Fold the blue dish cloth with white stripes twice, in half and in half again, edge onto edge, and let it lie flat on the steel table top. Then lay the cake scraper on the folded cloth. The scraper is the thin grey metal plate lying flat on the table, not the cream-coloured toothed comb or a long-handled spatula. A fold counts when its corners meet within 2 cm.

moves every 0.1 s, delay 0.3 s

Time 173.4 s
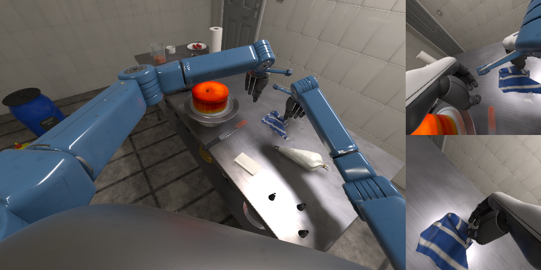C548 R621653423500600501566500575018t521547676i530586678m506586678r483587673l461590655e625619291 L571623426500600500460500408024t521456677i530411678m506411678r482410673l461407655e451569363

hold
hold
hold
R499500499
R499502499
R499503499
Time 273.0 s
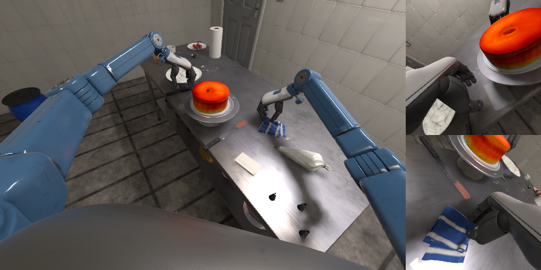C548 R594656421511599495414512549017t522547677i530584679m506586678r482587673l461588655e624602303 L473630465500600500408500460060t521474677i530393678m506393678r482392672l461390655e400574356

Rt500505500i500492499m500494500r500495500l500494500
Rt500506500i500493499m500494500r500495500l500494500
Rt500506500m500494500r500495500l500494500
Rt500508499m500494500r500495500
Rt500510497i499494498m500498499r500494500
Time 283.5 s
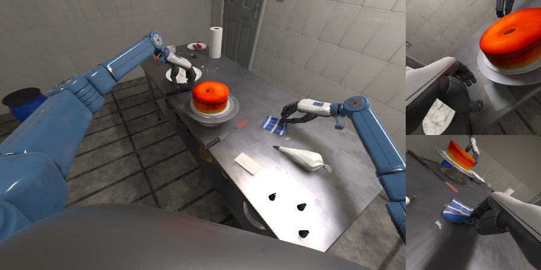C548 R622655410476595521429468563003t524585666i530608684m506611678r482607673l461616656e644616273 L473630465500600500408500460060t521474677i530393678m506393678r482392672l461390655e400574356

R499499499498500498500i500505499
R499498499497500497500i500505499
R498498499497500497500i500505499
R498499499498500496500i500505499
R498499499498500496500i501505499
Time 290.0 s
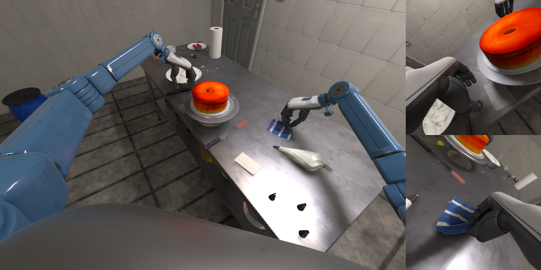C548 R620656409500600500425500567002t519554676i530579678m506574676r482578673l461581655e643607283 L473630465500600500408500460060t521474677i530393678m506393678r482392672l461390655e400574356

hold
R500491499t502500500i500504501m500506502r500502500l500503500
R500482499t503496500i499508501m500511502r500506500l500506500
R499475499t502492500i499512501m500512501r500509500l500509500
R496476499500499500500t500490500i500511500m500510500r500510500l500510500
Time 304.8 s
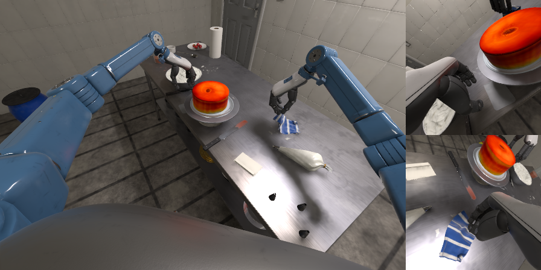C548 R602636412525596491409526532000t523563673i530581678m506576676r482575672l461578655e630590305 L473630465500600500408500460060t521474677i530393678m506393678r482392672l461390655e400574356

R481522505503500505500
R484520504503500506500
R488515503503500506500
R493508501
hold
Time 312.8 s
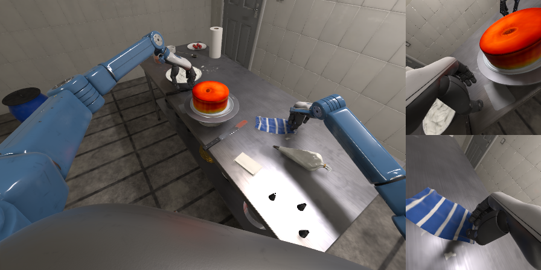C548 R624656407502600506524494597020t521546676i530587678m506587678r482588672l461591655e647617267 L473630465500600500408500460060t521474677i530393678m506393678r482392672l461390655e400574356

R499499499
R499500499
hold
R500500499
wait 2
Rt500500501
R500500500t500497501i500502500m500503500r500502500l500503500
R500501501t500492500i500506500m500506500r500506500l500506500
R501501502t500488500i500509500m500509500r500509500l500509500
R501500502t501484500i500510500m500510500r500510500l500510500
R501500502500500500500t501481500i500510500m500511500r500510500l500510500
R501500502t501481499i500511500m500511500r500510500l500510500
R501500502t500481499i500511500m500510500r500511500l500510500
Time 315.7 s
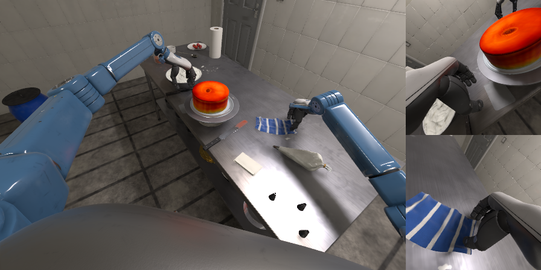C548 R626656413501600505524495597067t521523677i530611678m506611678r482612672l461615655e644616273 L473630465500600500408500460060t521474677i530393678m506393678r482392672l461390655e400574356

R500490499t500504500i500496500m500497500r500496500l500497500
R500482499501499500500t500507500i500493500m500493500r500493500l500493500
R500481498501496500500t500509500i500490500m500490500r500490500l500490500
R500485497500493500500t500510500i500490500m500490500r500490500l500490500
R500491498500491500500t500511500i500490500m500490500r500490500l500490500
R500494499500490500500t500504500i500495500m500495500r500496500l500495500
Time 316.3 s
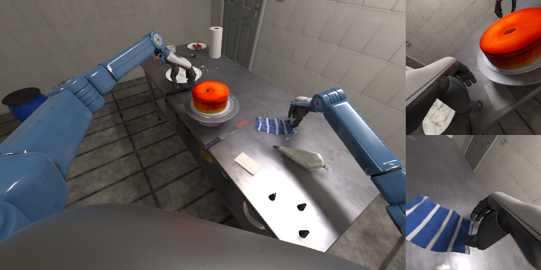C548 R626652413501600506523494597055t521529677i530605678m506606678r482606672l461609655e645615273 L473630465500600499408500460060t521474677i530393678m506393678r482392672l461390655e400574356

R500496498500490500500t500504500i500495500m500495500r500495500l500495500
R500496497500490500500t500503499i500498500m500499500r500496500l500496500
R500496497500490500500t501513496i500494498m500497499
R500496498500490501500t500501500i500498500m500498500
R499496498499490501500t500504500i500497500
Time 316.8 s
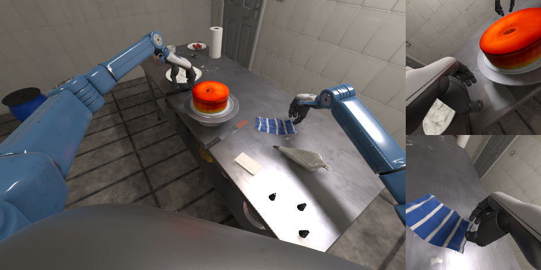C548 R626648412501600505506495600032t521540677i530593678m506594678r482594672l461597655e647612272 L473630465500600500408500460060t521474677i530393678m506393678r482392672l461390655e400574356

R500497498499490500500t501510497i499494498m500497499
R500497498500490500500t500499500i500501500m500500501
R500497498500490500500t499492502m500500501
R500497498500490500500
R500498498500490500500t500496501
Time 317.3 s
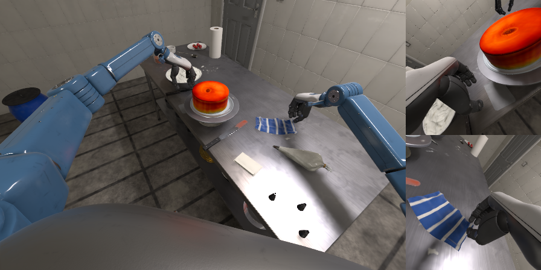C548 R626647412501600504487496599015t522552674i529586676m506590677r482592672l461595655e649609272 L473630465500600500408500460060t521474677i530393678m506393678r482392672l461390655e400574356

R499498497500490500500
R500497498499490500500
R500497498499490500500
R499497498500489500500
R499499497500489500500
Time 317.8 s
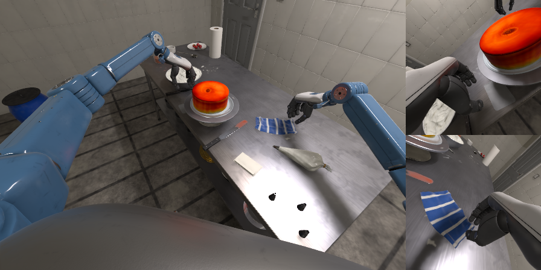C548 R625647411500600504468496595028t521542677i530591678m506591678r482592672l461595655e650608273 L473630465500600500408500460060t521474677i530393678m506393678r482392672l461390655e400574356

R500498498499490500500
R500498498499490500500
R499497498500489500500
R499498498500489500500
R499498498499490500500
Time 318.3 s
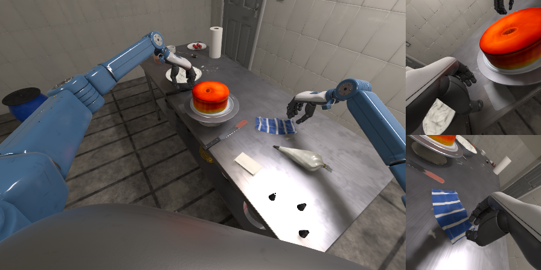C548 R625646411500600503450497587028t521542677i530591678m506591678r482592672l461595655e649606276 L473630465500600500408500460060t521474677i530393678m506393678r482392672l461390655e400574356

R500498497499490500500
R500497498499490500500
R500497498499489500500
R499498498499489500500
R499499498500490500500
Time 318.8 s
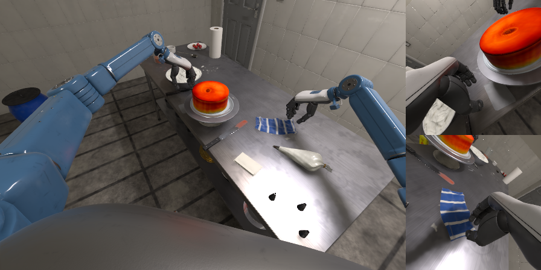C548 R625646410500600503434498575028t521542677i530591678m506591678r482592672l461595655e648604279 L473630465500600500408500460060t521474677i530393678m506393678r482392672l461390655e400574356

R499498498500490500500
R499497497499489500500
R499498497499489499500
R499498498499490499500
R500498498499490500500
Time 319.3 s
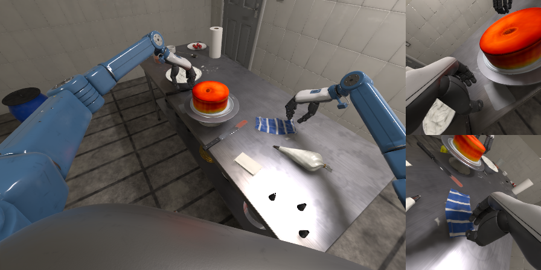C548 R625645409499600502420498561028t521542677i530591678m506591678r482592672l461595655e645602284 L473630465500600500408500460060t521474677i530393678m506393678r482392672l461390655e400574356

R500498498499489500500
R499498498499489499500
R499497498499489499500
R499498497499490500500
R499497498500491500500
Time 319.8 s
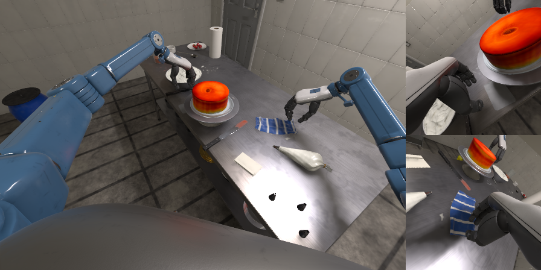C548 R625645409499600501410499543028t521542677i530591678m506591678r482592672l461595655e642598290 L473630465500600500408500460060t521474677i530393678m506393678r482392672l461390655e400574356

R499498498500492500500
hold
hold
hold
R498505501500497499500
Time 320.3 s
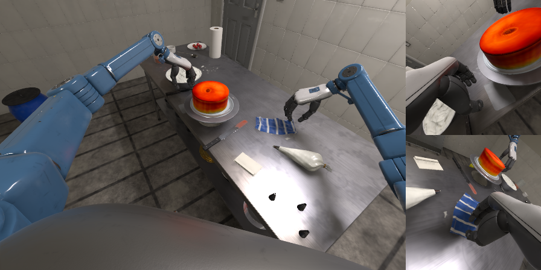C548 R624644408499600501404499528028t521542677i530591678m506591678r482592672l461595655e639595295 L473630465500600500408500460060t521474677i530393678m506393678r482392672l461390655e400574356

R497512503499493499500
R495517504499491499500
R496519504499492499500
R497518502
R498516499
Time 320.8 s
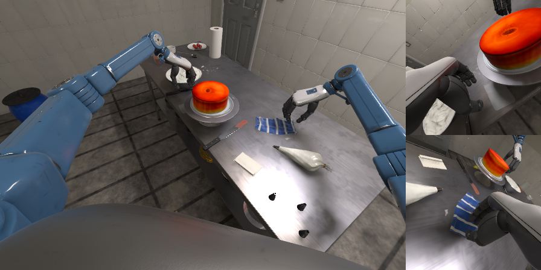C548 R624648409500600500402500521028t521542677i530591678m506591678r482592672l461595655e636594299 L473630465500600500408500460060t521474677i530393678m506393678r482392672l461390655e400574356

R500510497
R500502498501499500500
hold
hold
hold
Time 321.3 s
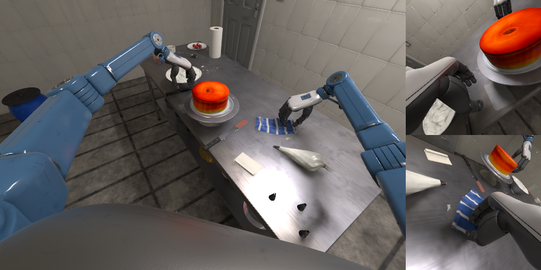C548 R623656410501600499401501516028t521542677i530591678m506591678r482592672l461595655e630594303 L473630465500600500408500460060t521474677i530393678m506393678r482392672l461390655e400574356

R500500498
R500501498
R500502498
R499502498
R499503498
hold
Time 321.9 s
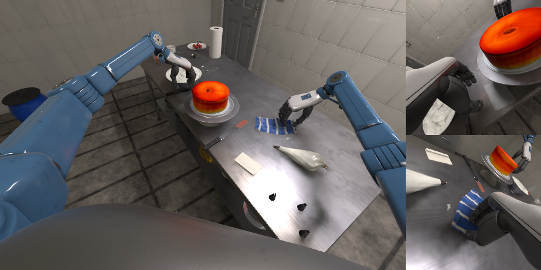C548 R623656411500600500401500515028t521542677i530591678m506591678r482592672l461595655e630594304 L473630465500600499408500460060t521474677i530393678m506393678r482392672l461390655e400574356

Rm500501500
Ri500501501
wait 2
Rt500504500i500498500m500497500r500497500l500496500
R500502498t500505500i500495500m500495500r500496500l500495500
Rt500505500i500495500m500495500r500496500l500495500
R500503497t500505500i500495500m500495500r500496500l500495500
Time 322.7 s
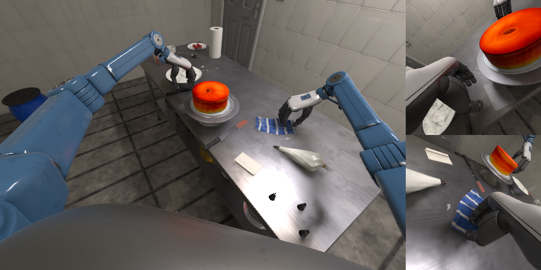C548 R623657411500600500401500515028t521542677i530590678m506591678r482592672l461595655e630594304 L473630465500600500408500460060t521474677i530393678m506393678r482392672l461390655e400574356

Rt500504500i500495500m500495500r500496500l500495500
Rt500504500i500495500m500495500r500496500l500495500
R500502498t500504500i500495500m500495500r500496500l500495500
Rt500505500i500495500m500495500r500496500l500495500
R500503498t500505500i500495500m500495500r500495500l500494500
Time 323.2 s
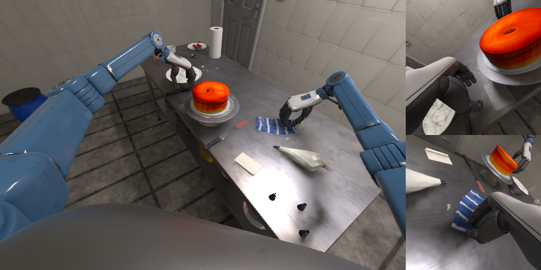C548 R623657411500600500401500515013t521549677i530583678m506583678r482585672l461587655e630594304 L473630465500600500408500460060t521474677i530393678m506393678r482392672l461390655e400574356

Rt500505500i500495500m500495500r500495500l500494500
Rt500506500i500494500m500495500r500495500l500494500
Rt501506499i500494499m500495500r500495500l501495500
R500503497t501507498m500498499r500494500
Rt502518494i499490496m500495497r500495500
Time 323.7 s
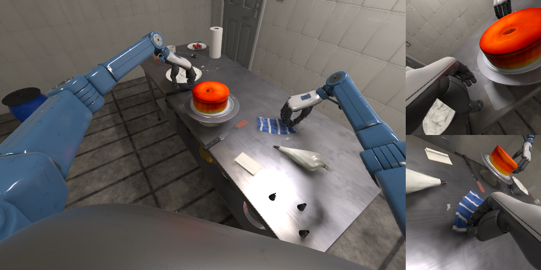C548 R623657411501600500401501515000t521554677i530575678m506575678r482578673l460578655e630594304 L473630465500600500408500460060t521474677i530393678m506393678r482392672l461390655e400574356

R501502498t503528490i498486494m501493496
Rt504530489i498485494m501493497
R500503498t504530489
hold
hold
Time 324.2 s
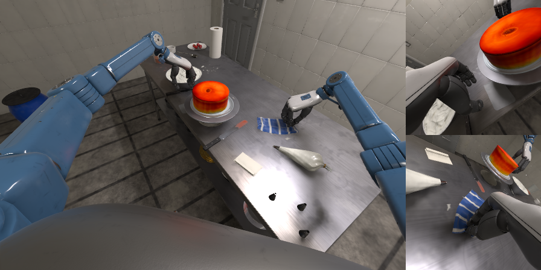C548 R623656411501600500401501515000t520555678i530570678m505572677r482570673l461573655e630594304 L473630465500600500408500460060t521474677i530393678m506393678r482392672l461390655e400574356

R499494498
R499488498
R497480498500501501500
R495473498
R493467498
R491465499
R491465498
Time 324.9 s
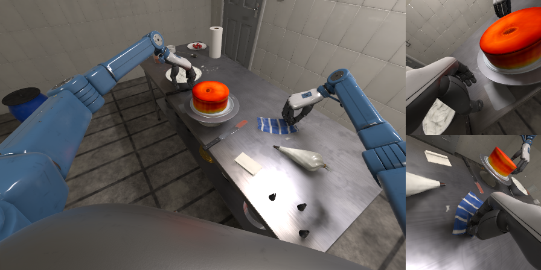C548 R622652411500600500401500515000t519555678i529570678m506572678r482570673l461573655e631593303 L473630465500600499408500460060t521474677i530393678m506393678r482392672l461390655e400574356

R491464498
R493463498500502500500
R494463497500503500500
R497464495499504501500e503485502
R498464494499504501500
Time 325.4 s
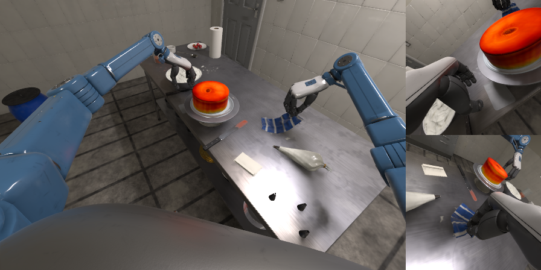C548 R618635410500600500401500516000t519555678i529569678m506572678r482570673l461573655e634589303 L473630465500600499408500460060t521474677i530393678m506393678r482392672l461390655e400574356

R500463494500505501500
R500464494500505501500
R501469494500504500500
R499476495500503500500
R499486497
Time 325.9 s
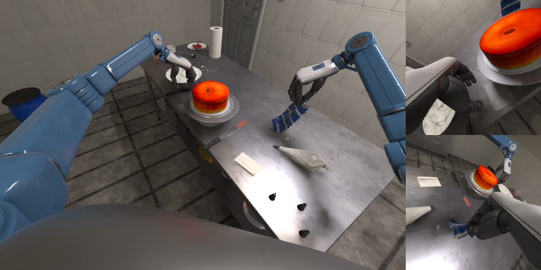C548 R616616409500600500403500523000t519555678i529569677m506572678r482570673l461573655e638584301 L473630465500600499408500460060t521474677i530393678m506393678r482392672l461390655e400574356

hold
hold
hold
hold
hold
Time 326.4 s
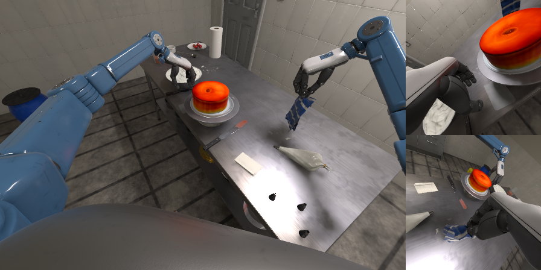C548 R617606407500600500404500527000t519555678i529569677m506572678r482570673l461573655e640581301 L473630465500600500408500460060t521474677i530393678m506393678r482392672l461390655e400574356

R500499498500501500500
hold
R500499499
hold
hold
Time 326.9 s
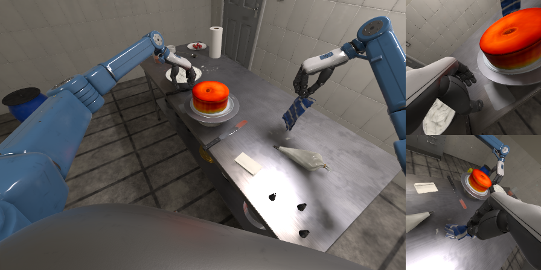C548 R617606407500600500404500528000t519555678i529569677m506572678r482570673l461573655e640581300 L473630465500600500408500460060t521474677i530393678m506393678r482392672l461390655e400574356

hold
hold
hold
hold
hold
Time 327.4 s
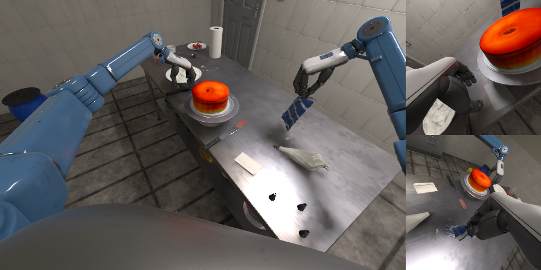C548 R617606407500600500404500528000t519555678i529569677m506572678r482570673l461573655e640581300 L473630465500600500408500460060t521474677i530393678m506393678r482392672l461390655e400574356

hold
hold
hold
hold
hold
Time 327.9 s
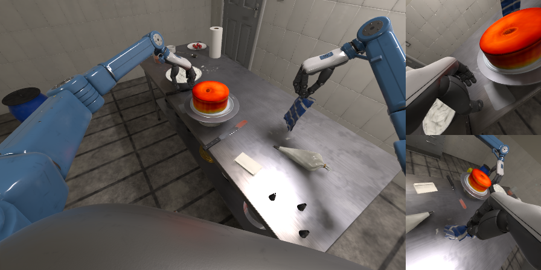C548 R617606408500600500404500528000t519555678i529569677m506572678r482570673l461573655e640581300 L473630465500600500408500460060t521474677i530393678m506393678r482392672l461390655e400574356

hold
hold
hold
hold
hold
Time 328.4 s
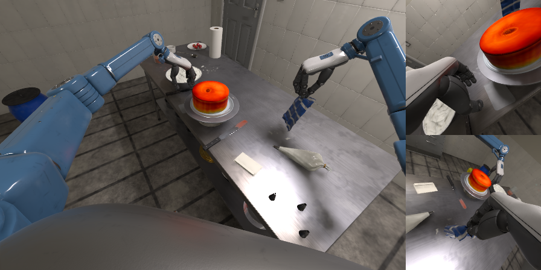C548 R617606407500600500404500528000t519555678i529569677m506572678r482570673l461573655e640581300 L473630465500600500408500460060t521474677i530393678m506393678r482392672l461390655e400574356

R490497501
R479495505
R471494507
R470494508
R470495508
R471495507
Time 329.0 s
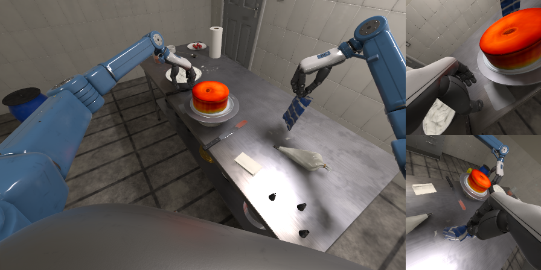C548 R612605409500600500404500528000t519555678i529569677m506572678r482570673l461573655e638581302 L473630465500600500408500460060t521474677i530393678m506393678r482392672l461390655e400574356

R473497506
R475498506
R477499505e487497510
R477499505
R479499504
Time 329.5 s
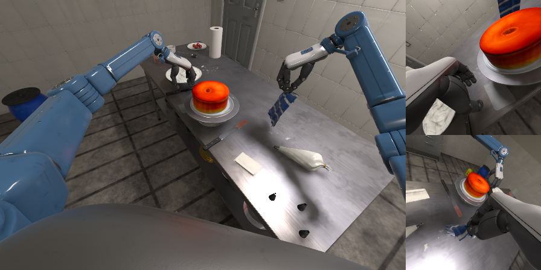C548 R597604413500600499404501528000t519555678i529569677m506572678r482570673l461573655e632581307 L473630465500600499408500460060t521474677i530393678m506393678r482392672l461390655e400574356

R482499503501500501500
R490499502
R497499500
hold
hold
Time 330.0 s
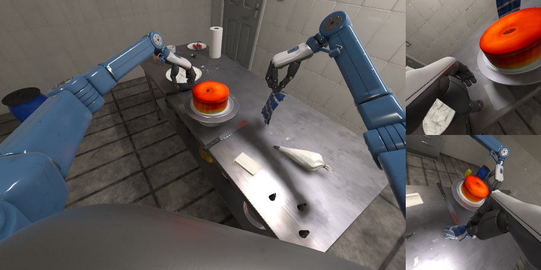C548 R586604417500600499404500528000t519555678i529569677m506572678r482570673l461573655e627581311 L473630465500600500408500460060t521474677i530393678m506393678r482392672l461390655e400574356

hold
hold
R501499498
hold
hold
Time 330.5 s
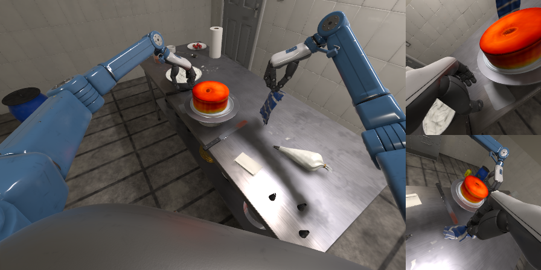C548 R585604417500600500404500528000t519555678i529569677m506572678r482570673l461573655e626582311 L473630465500600500408500460060t521474677i530393678m506393678r482392672l461390655e400574356

hold
hold
hold
hold
R508507496501500502500
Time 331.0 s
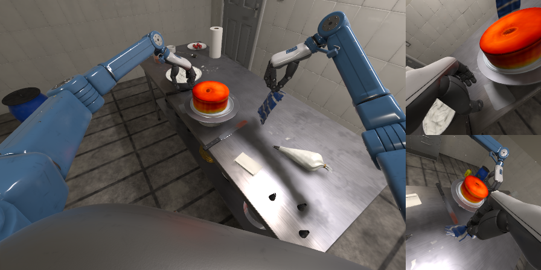C548 R585604417500600500404500528000t519555678i529569677m506572678r482570673l461573655e627582311 L473630465500600500408500460060t521474677i530393678m506393678r482392672l461390655e400574356

R516515493501499504500
R523521491501499505500
R524522491502500506500
R527524491502500506500
R529525491501500506500
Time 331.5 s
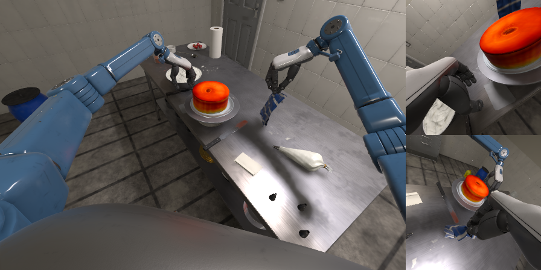C548 R588607416497600501404497527000t519555678i529569677m506572678r482570673l461573655e629584309 L473630465500600500408500460060t521474677i530393678m506393678r482392672l461390655e400574356

R530525490501500505500
R529524490501500504500
R528525490501500503500
R528525491500500502500
R527526491t505530489
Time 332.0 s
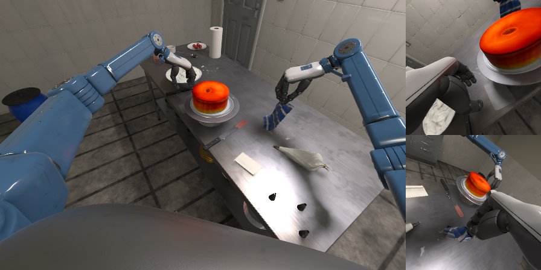C548 R602620412487599504405486527000t519555678i529569677m506572678r482570673l461573655e634593301 L473630465500600500408500460060t521474677i530393678m506393678r482392672l461390655e400574356

R527526491e503499497
R526526491
R524525492500500498500m501492496
R521524492
R520524493499500497500
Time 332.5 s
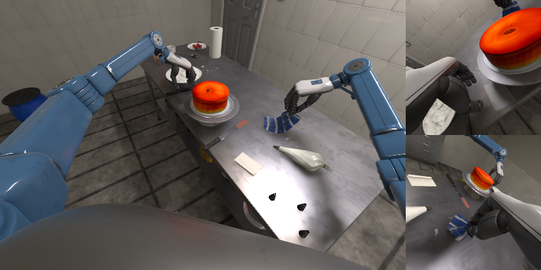C548 R616634408483598504405483527000t519555678i529568677m506572678r482570673l461573655e638597295 L473630465500600500408500460060t521474677i530393678m506393678r482392672l461390655e400574356

R519523493499500497500
R516522494499500496500
R513519495499500494500
R510515496499500493500
R505508496
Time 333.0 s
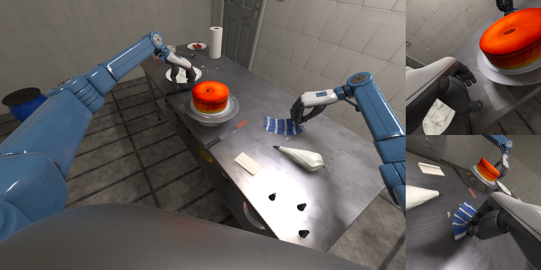C548 R628648405486599503405486527000t519555678i529568677m506572678r482570673l461573655e639598293 L473630465500600500408500460060t521474677i530393678m506393678r482392672l461390655e400574356

hold
R500498498500500499500
R500498499
hold
hold
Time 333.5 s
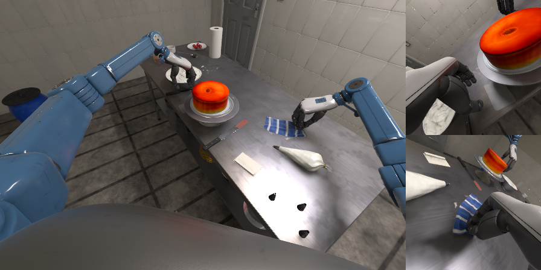C548 R633655403493600502404493527000t519555678i529568677m506572678r482570673l461573655e639599292 L473630465500600500408500460060t521474677i530393678m506393678r482392672l461390655e400574356

hold
Rm500493497
Rt504520493i500501500m500499498r500505501l499505500
Rt503501497i500511501m500510499r500510500l499511500
Rt503488499i500520502m500518500r500516500l499520501
Rt502481501i500519501m500516500r501511499l500513500
Rt500486501i500513499m500509500r500511500l501509499
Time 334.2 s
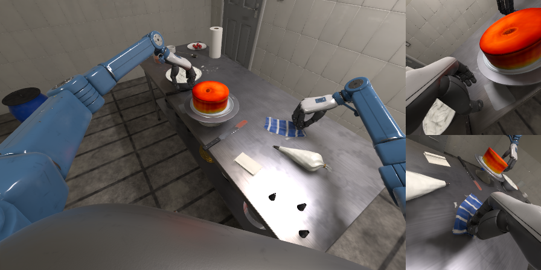C548 R633655403494600502404494527000t519556677i529568677m506573678r482571673l461574655e639599293 L473630465500600500408500460060t521474677i530393678m506393678r482392672l461390655e400574356

Rt500495500i500505499m500502500l501504499
hold
hold
hold
hold
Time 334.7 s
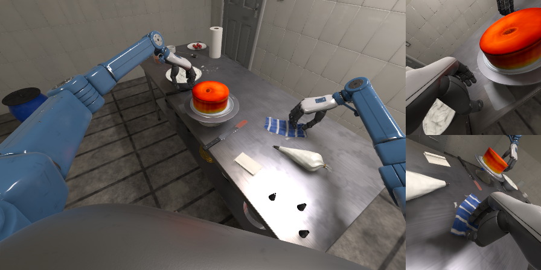C548 R633655403494600502404494527028t521541676i529591678m506592678r482591673l461594655e639599293 L473630465500600500408500460060t521474677i530393678m506393678r482392672l461390655e400574356

hold
R499497498
R500488498
R500478499
R495470501
R487471503
R475481507500500499500
R464493511499500498500
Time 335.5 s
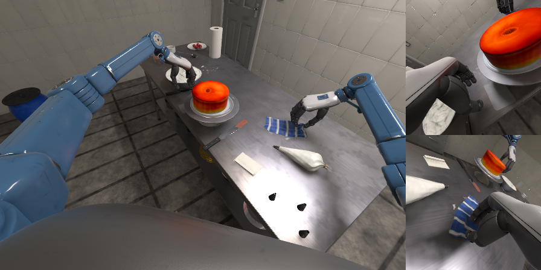C548 R633649403494600502404494527029t522541676i529591678m506591678r482592673l461595655e640598292 L473630465500600499408500460060t521474677i530393678m506393678r482392672l461390655e400574356

R458500512499500498500e483500516
R458501513
R458501512500500499500
R458502511500500498500
R458501512
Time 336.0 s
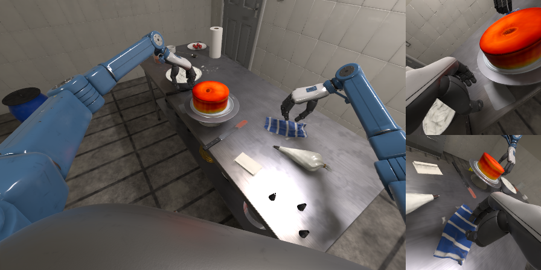C548 R617643409497600501404497527029t522541676i529591678m506591678r482592673l461595655e637597296 L473630465500600499408500460060t521474677i530393678m506393678r482392672l461390655e400574356

R460500512500500499500
R467501509500500499500
R476501507501500499500
R488499503
hold
